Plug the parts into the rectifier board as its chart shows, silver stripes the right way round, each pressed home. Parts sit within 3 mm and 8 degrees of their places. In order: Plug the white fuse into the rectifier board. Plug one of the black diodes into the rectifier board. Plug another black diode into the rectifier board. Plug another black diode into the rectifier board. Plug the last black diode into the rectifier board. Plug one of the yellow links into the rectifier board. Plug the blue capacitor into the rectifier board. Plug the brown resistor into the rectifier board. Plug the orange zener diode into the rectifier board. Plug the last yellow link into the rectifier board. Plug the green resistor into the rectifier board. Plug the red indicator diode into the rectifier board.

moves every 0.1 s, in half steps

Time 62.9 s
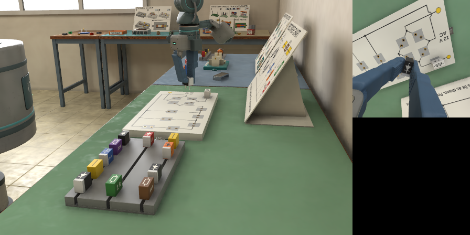C519 R509571541500600500578499562017e445439518

R523510584500520498500
R516516556502508500500
R509518528
R502512509
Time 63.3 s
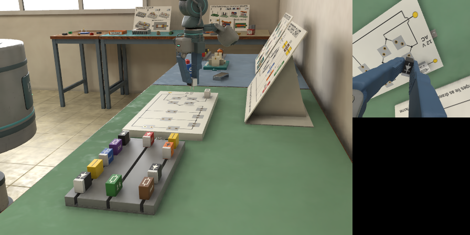C519 R513575554500600500584499555017e447447525

hold
R498498498500500498500
hold
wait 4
R496496497
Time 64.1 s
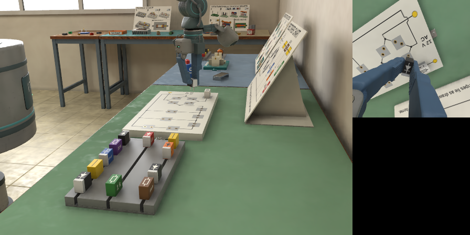C519 R513575554501600501584499555017e447447526

hold
R498498498
hold
hold
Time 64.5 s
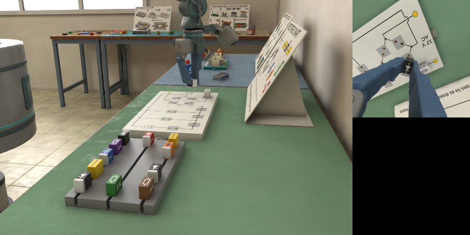C519 R513576554501600501584499555017e447447525

R498508498
R497520495
R497526495
R496522497
